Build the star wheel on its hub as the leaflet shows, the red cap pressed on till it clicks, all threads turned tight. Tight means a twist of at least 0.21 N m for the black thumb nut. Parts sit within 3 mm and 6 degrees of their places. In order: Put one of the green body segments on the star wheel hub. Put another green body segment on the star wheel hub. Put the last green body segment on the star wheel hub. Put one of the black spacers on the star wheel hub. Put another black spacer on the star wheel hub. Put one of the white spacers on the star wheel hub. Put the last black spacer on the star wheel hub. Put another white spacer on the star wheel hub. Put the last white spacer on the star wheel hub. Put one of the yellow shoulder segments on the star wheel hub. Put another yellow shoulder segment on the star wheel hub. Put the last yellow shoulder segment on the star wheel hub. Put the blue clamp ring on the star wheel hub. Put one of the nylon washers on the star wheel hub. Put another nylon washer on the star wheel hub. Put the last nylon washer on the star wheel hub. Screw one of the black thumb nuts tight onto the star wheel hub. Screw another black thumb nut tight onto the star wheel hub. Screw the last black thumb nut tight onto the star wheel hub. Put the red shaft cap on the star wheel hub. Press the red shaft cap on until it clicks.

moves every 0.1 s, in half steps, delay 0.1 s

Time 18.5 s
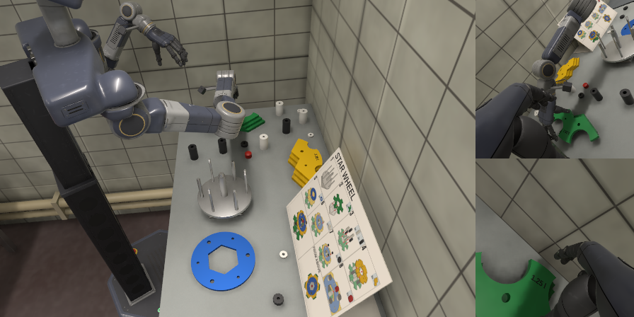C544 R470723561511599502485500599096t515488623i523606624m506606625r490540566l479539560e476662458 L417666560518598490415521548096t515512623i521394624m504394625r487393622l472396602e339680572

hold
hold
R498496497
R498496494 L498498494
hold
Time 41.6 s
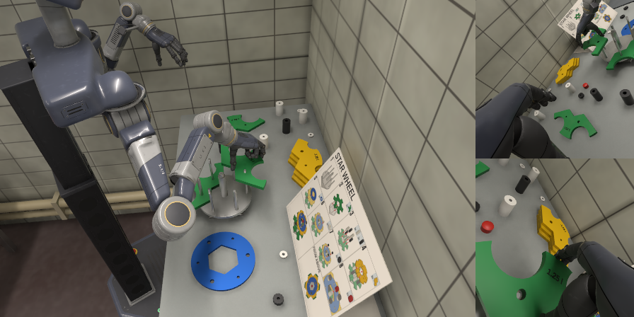C544 R489705457504599491584501554092t515494624i524601625m506601626r490543556l481537558e445668372 L417666560518598490415521548096t515512623i521394624m504394625r487393622l472396602e339680572

R497542499
R499554498e482514502
R499562498e482514502
R497558499e483516504
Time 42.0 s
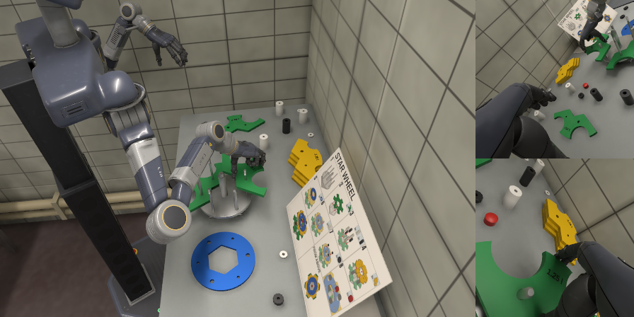C544 R489716457504599491584501554092t515494624i524601625m506601626r490543556l481537558e442671372 L417666560518598490415521548096t515512623i521394624m504394625r487393622l472396602e339680572

R500546500e489514505
R500532500
R500522500
R500518500
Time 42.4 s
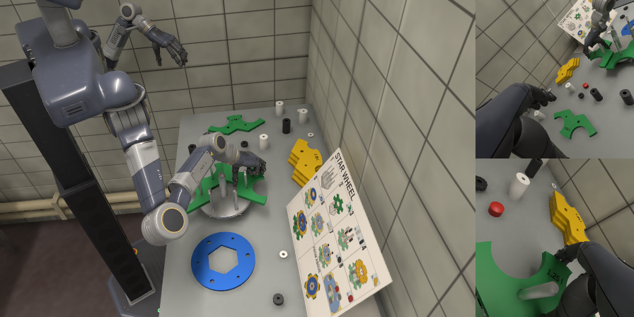C544 R489726457504599491584501554092t515494624i524601625m506601626r490543556l481537558e439674372 L417666560518598490415521548096t515512623i521394624m504394625r487393622l472396602e339680572

R500514500
R500508500
hold
hold
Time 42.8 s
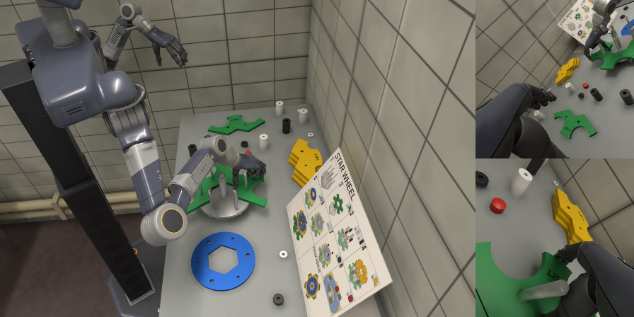C544 R489728457504599491584501554092t514493624i524601625m506600626r490543556l481537558e438675373 L417666560518598490415521548096t515512623i521394624m504394625r487393622l472396602e340680572

Rt501524502i499488502m500490500l500499501
Rt501500500i500499500m500499500l500501500
Rt500499500i500502500m500501500l500501500
R499500498t500498500i500502500m500503500l501500500
Rt500498500m500504501
Ri500503499m500503500
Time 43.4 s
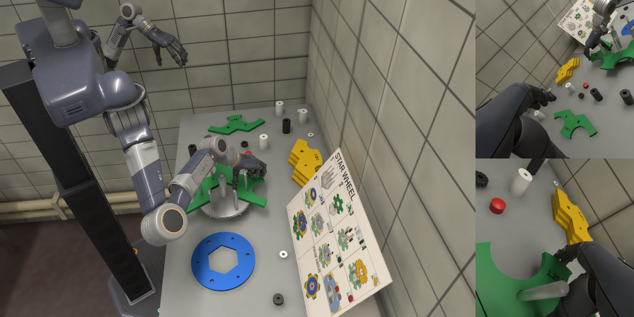C544 R489728457504599491584501554096t514489623i524603625m506603626r490543556l481537559e438675373 L417666560518598490415521548096t515512623i521394624m504394625r487393622l472396602e340680572

Rt500499499m500502500
hold
Rt500499500i500501500r500498503l500501500
Rr500499503l499501500
Rt501500500r500498506l499502500
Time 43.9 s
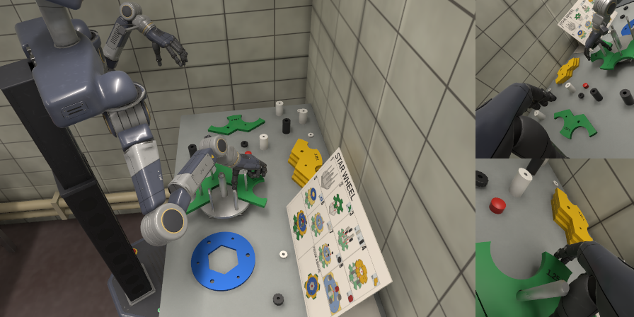C544 R489728457504599491584501554096t514488623i524606624m506605626r490543557l481536559e438675373 L417666560518598490415521548096t515512623i521394624m504394625r487393622l472396602e339680572

Rr500500504
Rr500499503
Rr500500502l500501501
hold
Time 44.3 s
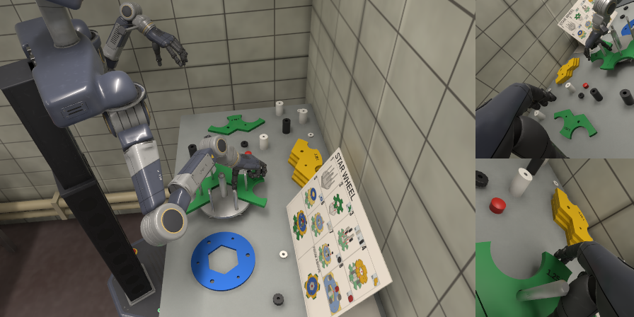C544 R489728457504599491584501554096t515488623i524606624m506605626r490541563l479539559e438675373 L417666560518598490415521548096t515512623i521394624m504394625r487393622l472396602e339680572

Rr500500502
Rr500500502
hold
Rr500499501
Rr500499501
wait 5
R499498498
R499486498
R497466499
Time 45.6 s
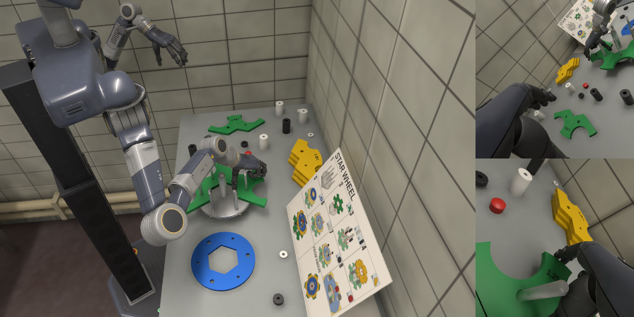C544 R489728457504599491584501554096t515488623i524606624m506605626r490540566l479539560e438675373 L417666560518598490415521548096t515512623i521394624m504394625r487393622l472396602e340680572

R497442499
R497422499
R499416498500496500500
R499418498502490499500
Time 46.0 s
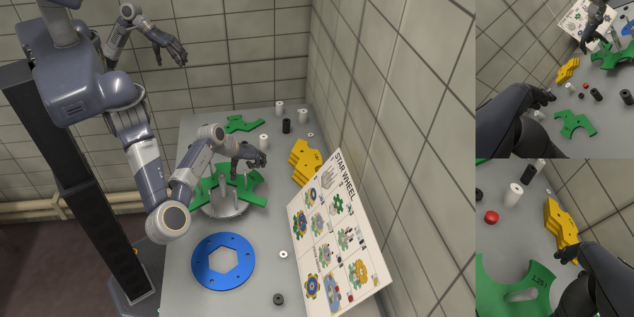C544 R489714457504599491584501554096t515488623i524606624m506606626r490540566l479539560e441672372 L417666560518598490415521548096t515512623i521394624m504394625r487393622l472396602e340680572

R497428499503482498500
R496440498505474497500
R498448497508468497500e490450471
R498450497508466497500e489448472
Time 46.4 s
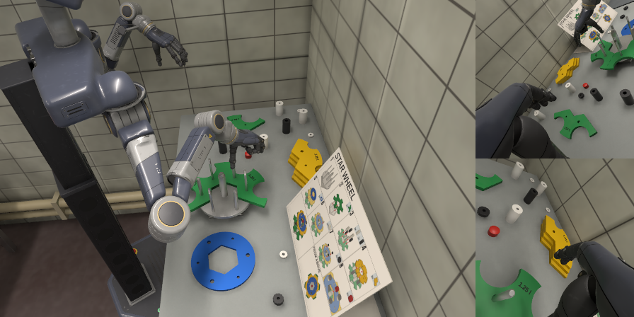C544 R489699457507600495575498567096t515488623i524606624m506606626r490540566l479539560e444664368 L417666560518598490415521548096t515512623i521394624m504394625r487393622l472396602e340680572

R498450497508466497500
R498452497507466500500
R501450497507468500500
R499450498509466499500
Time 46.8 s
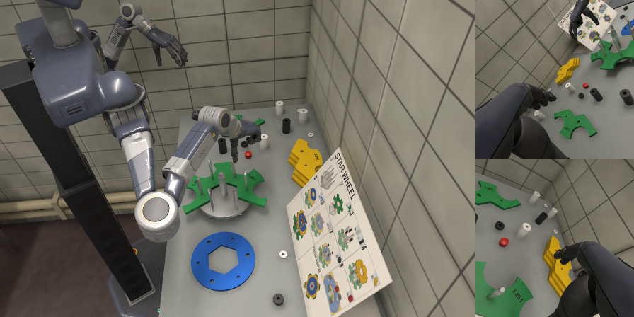C544 R489689457509600502555493583096t515488623i524606624m506606626r490540566l479539560e441654363 L417666560518598490415521548096t515512623i521394624m504394625r487393622l472396602e340680572

R498450497509466499500
R497450495508466502500e503486498
R497450495508466502500e507492500
R496452493508466502500e512496504
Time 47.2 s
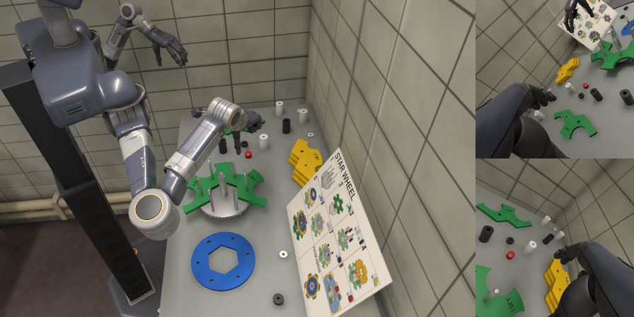C544 R489677456508599510532488594096t515488623i524606624m506606626r490540566l479539560e441650361 L417666560518598490415521548096t515512623i521394624m504394625r487393622l472396602e340680572

R495452489508466502500
R493454483507466503500
R490464478507466503500
R489478472507466503500
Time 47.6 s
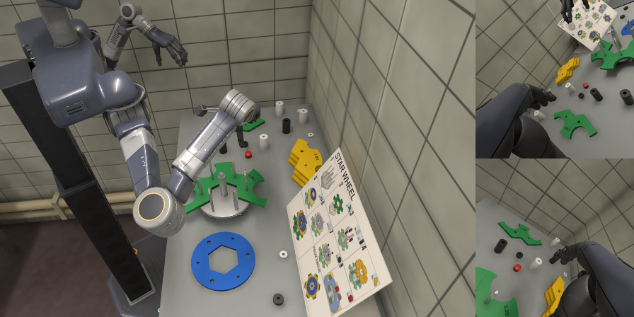C544 R488667454503598517507482598096t515488623i524606624m506606626r490540566l479539560e443649362 L417666560518598490415521548096t515512623i521394624m504394625r487393622l472396602e339680572

R490490473507474503500
R494496487504486502500
Re502494499
R497500499
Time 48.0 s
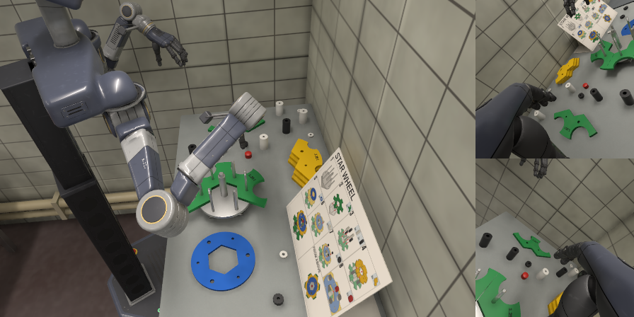C544 R487665450498598522492478597096t515488623i524606624m506606626r490540566l479539560e444652363 L417666560518598490415521548096t515512623i521394624m504394625r487393622l472396602e339680572

hold
R497500499
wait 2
B500499498
B502497489
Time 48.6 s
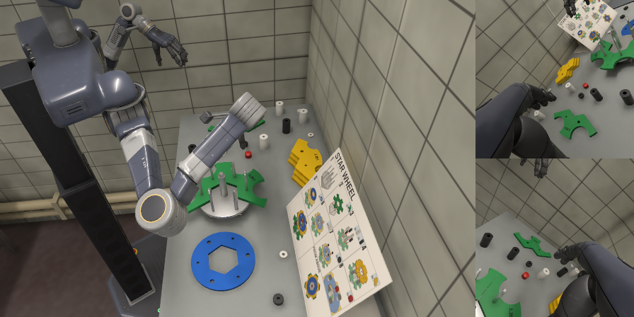C544 R487665450498598521492479597096t515488623i524606624m506606626r490540566l479539560e444651363 L417666560518598490415521548096t515512623i521394624m504394625r487393622l472396602e339680572

B505494475
B509490460
B511486448
B512484439
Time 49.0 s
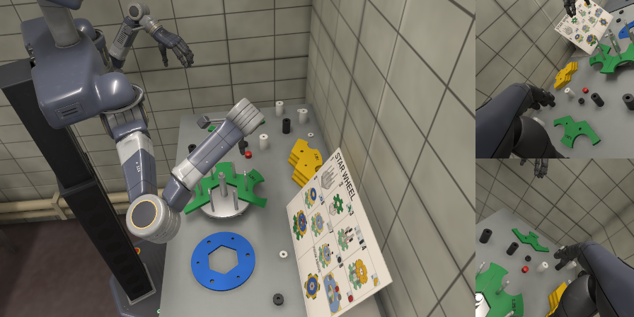C544 R488665441500598521499479598096t515488623i524606624m506606626r490540566l479539560e440651357 L426666556518598488419521554096t515512623i521394624m504394625r487393622l472396602e350680573

B513482432
B514481428
B514481428
B513482432
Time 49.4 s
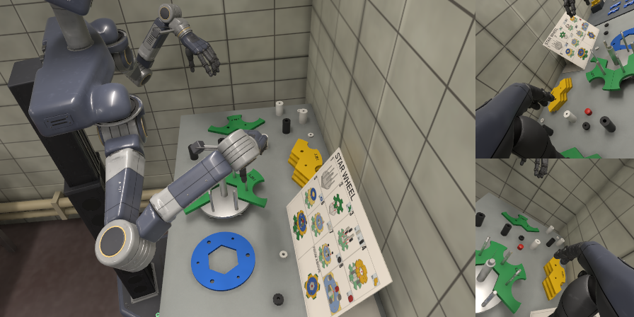C544 R491666413504598521519479596096t515488623i524606624m506606626r490540566l479539560e426651341 L453666538514598485431521569096t515512623i521394624m504394625r487393622l472396602e382680570

B512484439
B510487448
B508490459
B506493472
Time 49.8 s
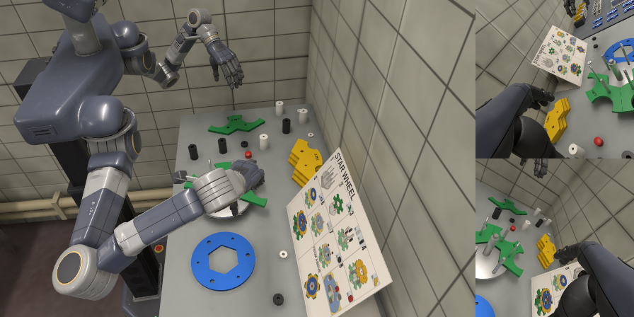C544 R487666387508598520536478591096t515488623i524606624m506606626r490540566l479539560e410651329 L474666517511598483445520581096t515512623i521394624m504394625r487393622l472396602e410680563

B503497487
hold
hold
hold
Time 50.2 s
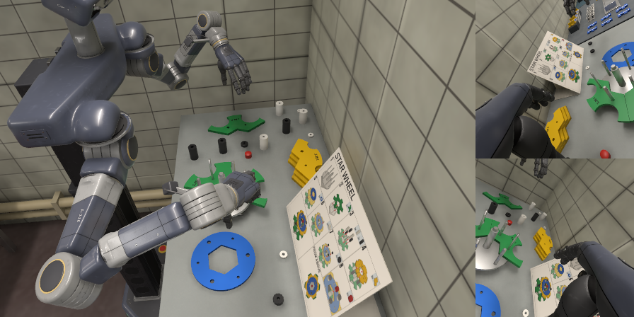C544 R485666380509598520541478589096t515488623i524606624m506606626r490540566l479539560e405651326 L479666510510598482450520584096t515512623i521394624m504394625r487393622l472396602e417680560

hold
hold
hold
hold
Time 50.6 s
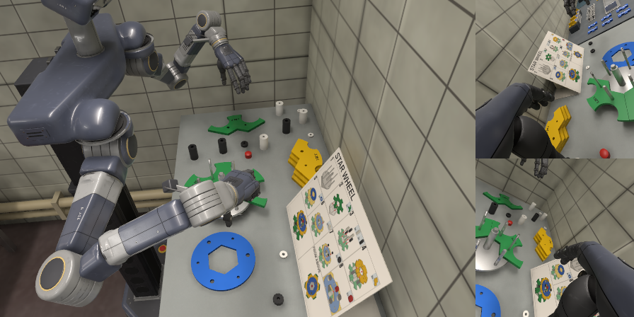C544 R485665381509598519541479589096t515488623i524606624m506606626r490540566l479539560e405651327 L479666511511598482450521584096t515512623i521394624m504394625r487393622l472396602e417680560

hold
hold
hold
hold
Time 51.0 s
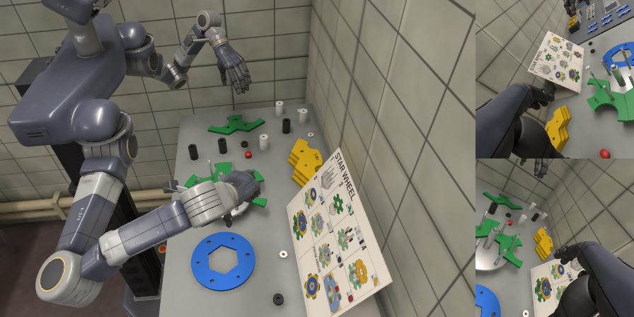C544 R485665381509598519541479589096t515488623i524606624m506606626r490540566l479539560e405651327 L479666511511598482450521584096t515512623i521394624m504394625r487393622l472396602e417680560

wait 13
Li501500500r500508501l500501501
Li502500500m501500500r500538496l502520507
Li502500500m502500500r502563471l505552498
Lr502553450l507562471
